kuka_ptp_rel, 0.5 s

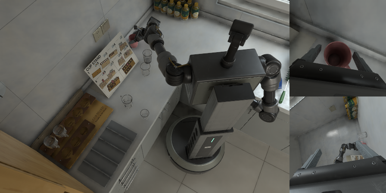R joints -27 19 -45 136 22 1 -93, 343 -84 196, 90 39 20, 12 21 -97, 110. L joints 83 17 -124 36 -64 -25 3, 725 493 91, 31 69 -66, 91 -41 0, 101. Torso joints 764. Base. Camera -624 438 1468, 49 0 -87, -8 -100 -5

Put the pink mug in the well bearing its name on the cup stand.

L: PTP_REL {A1 0.05, A2 -0.01, A3 0.00, A4 0.07, A5 -0.08, A6 -0.01, A7 -0.06}
L: GRIP(64.2)
